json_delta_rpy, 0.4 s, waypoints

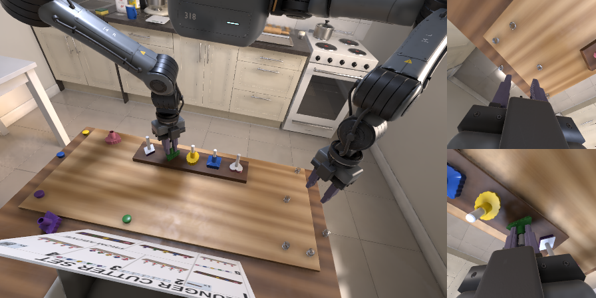R 308 -81 66, 0 0 -100, 74 -68 0, 17. L 444 383 158, 0 0 -100, -77 -64 0, 42. Base. Camera 828 133 604, -73 -4 -69, -16 98 11

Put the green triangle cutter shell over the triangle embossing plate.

{"right": {"position": {"x": 0.0, "y": 0.0, "z": -2.0}, "rotation": {"roll": 0.1, "pitch": -0.1, "yaw": 0.0}, "grip": 0.45}, "left": {"position": {"x": 0.0, "y": 0.4, "z": 0.2}}, "base": {"forward": 0.0, "left": -0.4, "turn_left": 0.0}}
